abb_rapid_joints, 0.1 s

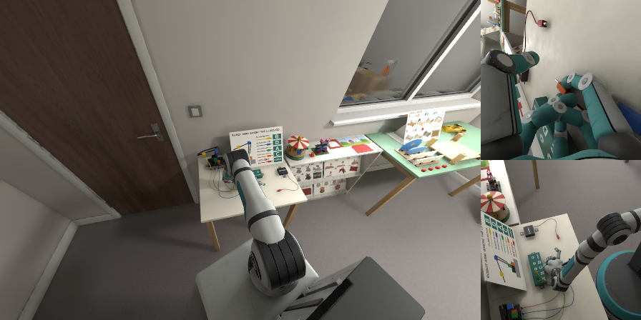R joints 13 82 72 -68 64 7, 541 -328 15, -30 -79 -54, 70 20 -68, 49, tips 0 -61 146, 15 -5 146, -12 -18 92, -10 12 146, 14 5 119. Torso joints 737. Base. Camera 13 144 966, 60 -37 -71, -52 -86 0
MoveAbsJ [13.2,81.8,71.6,-67.8,64.5,6.7], vmax, fine, tool0;
g_MoveTo 49.5;
Set_thumb [0.0,-61.0,146.5];
Set_index [14.9,-5.2,146.4];
Set_middle [-12.4,-17.7,91.5];
Set_ring [-9.5,12.5,146.5];
Set_little [13.6,4.8,118.6];
Set_torso [736.7];
Set_base [0.0,0.0,0.0];

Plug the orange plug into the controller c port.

MoveAbsJ [13.2,81.9,71.5,-67.8,64.5,6.7], vmax, fine, tool0;
g_MoveTo 44.4;
Set_thumb [0.0,-61.1,146.4];
Set_index [7.9,-1.3,145.4];
Set_middle [-12.0,-16.6,93.7];
Set_ring [-3.4,6.3,145.5];
Set_little [15.9,5.6,115.2];
